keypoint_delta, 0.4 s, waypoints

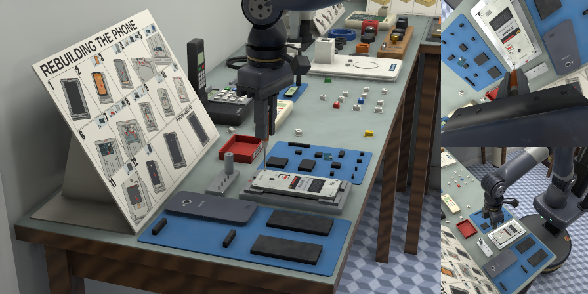R 72 437 1096, 0 100 0, -59 0 -81, 13. Base. Camera 537, -1 39 92, 100 2 0

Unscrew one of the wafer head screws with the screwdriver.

R501498501496499484503499515 B500500500
